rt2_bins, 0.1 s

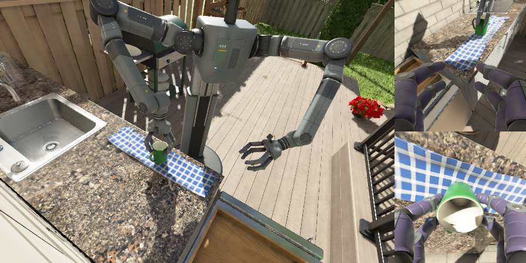R 379 -381 93, 28 -1 -96, 40 91 11, 61, tips 23 -41 176, 22 40 176, -22 38 175, -22 -39 175. L 553 26 154, 0 -88 -47, -97 12 -23, 60, tips 22 40 176, 22 -39 176, -22 -40 176, -22 39 176. Camera 1010 -460 864, -66 28 -69, 26 96 14

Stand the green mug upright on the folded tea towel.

0 129 128 127 126 138 128 177 128 128 128 128 128 128 128 128 128 128 128 128 128 128 128 128 128 128 154 128 128 128 128 128 128 128 128 128 128 128 128
